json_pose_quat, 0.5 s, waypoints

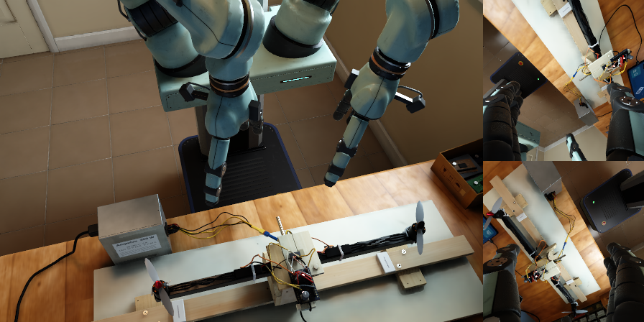R 560 -139 357, 0 0 -100, -80 60 0, 152, tips 0 -92 177, 15 90 178, -15 90 178. L 576 70 352, 0 -25 -97, 84 -53 13, 152, tips 0 92 177, 15 -91 178, -15 -91 178. Camera 1015 -230 945, -59 14 -79, 25 97 -1
{"right": {"position": [0.560, -0.139, 0.357], "rotation": [0.000, -0.450, 0.893, -0.001], "gripper": 0.152, "thumb": [0.000, -0.092, 0.177], "index": [0.015, 0.090, 0.178], "middle": [-0.015, 0.090, 0.178]}, "left": {"position": [0.576, 0.070, 0.352], "rotation": [0.108, 0.874, 0.471, -0.061], "gripper": 0.152, "thumb": [0.000, 0.092, 0.177], "index": [0.015, -0.091, 0.178], "middle": [-0.015, -0.091, 0.178]}}

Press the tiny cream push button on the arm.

{"done": true}
